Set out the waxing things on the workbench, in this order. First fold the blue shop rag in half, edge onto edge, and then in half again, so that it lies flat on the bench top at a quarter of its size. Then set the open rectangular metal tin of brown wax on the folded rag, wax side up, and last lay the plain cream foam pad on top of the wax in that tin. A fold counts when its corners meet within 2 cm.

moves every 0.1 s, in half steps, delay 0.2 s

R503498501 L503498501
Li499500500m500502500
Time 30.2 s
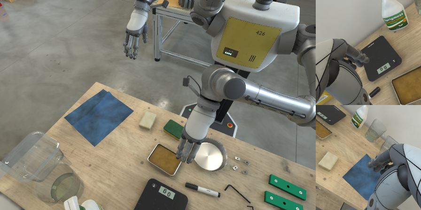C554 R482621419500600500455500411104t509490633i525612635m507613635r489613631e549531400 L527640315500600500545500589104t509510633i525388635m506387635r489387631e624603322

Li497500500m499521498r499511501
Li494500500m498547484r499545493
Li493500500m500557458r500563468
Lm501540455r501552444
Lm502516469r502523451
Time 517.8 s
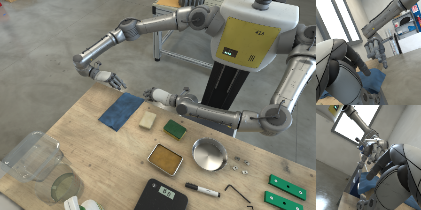C554 R450690423563575481565436460028t514520634i517581635m507547580r489543572e465637485 L491686402446575538578562489024t514477634i517421635m507453580r489456572e609640337

R506500499t499495500i499505500 L501500502t499505500i500495500
R510502498500502500500t499492500i500508500 L496504502498498501500t499508500i500492500
R515504494498506501500t498490500i500510500 L493508503t499510500i500490500
R520504491498508501500t499492500i500508500 L491512504498498501500t499510500i500490500
R524506490497508503500 L488514503498496501500
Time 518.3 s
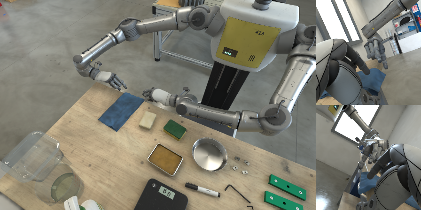C554 R451691423563575481565436459034t513516634i516586635m507547580r489543572e465637485 L491687402446575538578562489031t513482634i516416635m507453580r489456572e609641337

R525508487497510503500 L488516503
R525508487496510502500 L489516505498496501500
R523506488498508501500 L490514502498496501500
R518504492498506501500e510516513 L493510503
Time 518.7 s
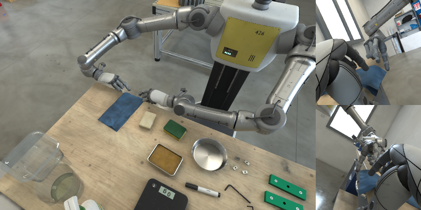C554 R455693420560576476563436456046t512508634i516594635m507547580r489543572e466637491 L487691402445576536578562490046t512491634i516407635m507453580r489456572e607645341

R513502494498506501500e508520509 L494506502500498500500
Re506516504
hold
R504498500 L503498501
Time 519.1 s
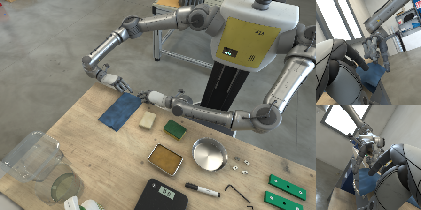C554 R458695418559576473561436454046t512508634i516594635m507547580r489543572e468639494 L485693402444576534578562491046t512492634i516407635m507453580r489456572e606647343

hold
hold
hold
R507496497498500501500 L512496497t500502500i500498500
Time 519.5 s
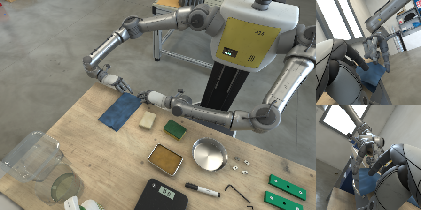C554 R459695418559576472561436454046t512508634i516594635m507547580r489543572e468639495 L485693402444576534578562491046t512492634i516407635m507453580r489456572e606647343

R511494491e506514498 L521496493
R522494484e509522501 L526496489
R529496481e506520499 L525496492
R532496482e511522506 L518496492
R529490486i500498500e511524506 L512496497
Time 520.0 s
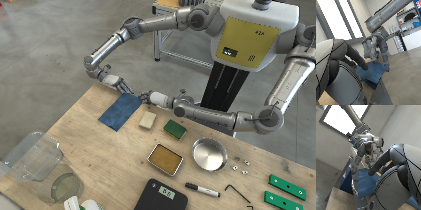C554 R460694416559576472562436454046t512508634i516594635m507547580r489543572e469641495 L488693401444576534578562491048t511493634i516405635m507453580r489456572e609648341

R521486493 L506498499
R511484500t500507500i500492500m500500499r500500499
R504482505t500500499i500499500m499500500
R501480508t500502500i500497500
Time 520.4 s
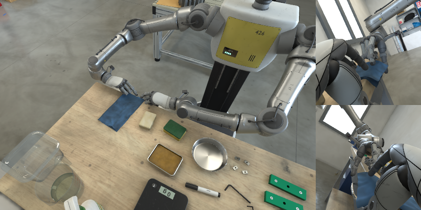C554 R466693413559576472562436454045t512508634i516592635m507547580r489543572e471643498 L490693400444576534578562491048t511493634i516405635m507453580r489456572e611648339

R502480510t500503500i500498500
R502480510i500495500r500500501e502502506
R501482508i500496500e503506503
R501486508t500502500i500496500
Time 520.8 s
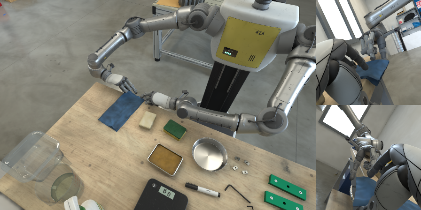C554 R466690414558576472562436454040t512511634i516588635m506547580r489543571e470641500 L490693400444576534578562491048t511493634i516405635m507453580r489456572e611648339

R501490506t500502500i500496500
R500494504t501503500i500495500
R500498504t501506500i500496500
R500500504t501504500i500495500
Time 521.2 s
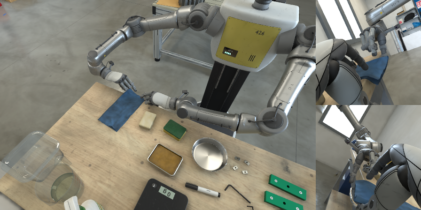C554 R466687415559576472561436454034t513515634i516583635m506547580r489543572e471641501 L490693400444576534578562491048t511493634i516405635m507453580r489456572e611648339

R499500503t501503500i500496500
R499500503t501504500i500495500
R499502503i500496500
R499502503t501505500i500495500
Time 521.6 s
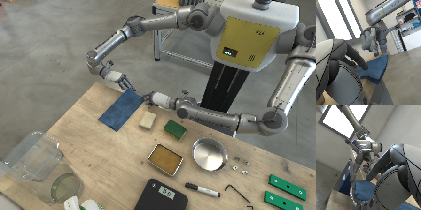C554 R465687416559576472561436454026t514520634i517577636m506547580r489543572e471642501 L490693400444576534578562491048t511493634i516405635m507453580r489456572e611648339

R499500503i500496500
R499500503t500504500
Rt500504500i499498500
Rt500504500
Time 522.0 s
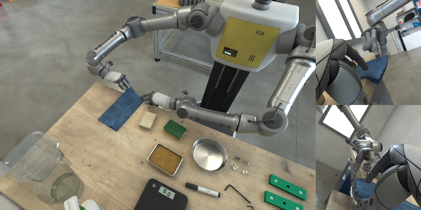C554 R464688416559576472561436454018t514525634i517572636m506547580r489543572e471642500 L490693400444576534578562491048t511493634i516405635m507453580r489456572e611648339

Rt500502500i500496499r500500499
Rt500507499i501490498m501500498r500500498
Rt500501500i500498500m501500500r500500499
R503500501t500502500m500500501r500500501 L492496506
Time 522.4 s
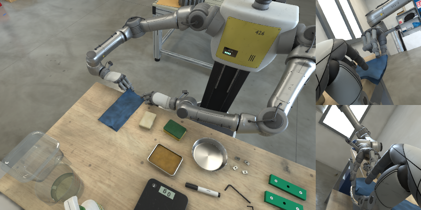C554 R464688416559576472561436454013t515529634i517569635m506547580r489543571e471642500 L490693400444576534578562491048t511493634i516405635m507453580r489456572e611648339

R504502500499500503500t500503499i500498499m500500501r500500501 L480496509
R504502500t500499500i500499500 L467496514
R503502501t500502501i500497501 L460496517
R501500502t500502501 L458498518
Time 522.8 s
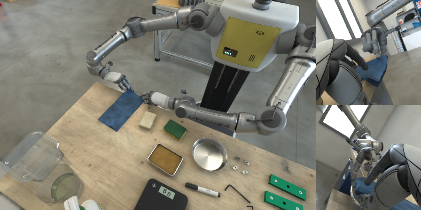C554 R464689416558576472562436455007t516533633i517566635m507547580r489543571e471642500 L487693401444576534578562491048t511493634i516405635m507453580r489456572e606646341

R499500503t500504500i500496500 L461498517
R499500503t501505500i501496500 L470496515
Rt501505500i501495500 L478492514i500503500
R501498502i501494500 L489488509
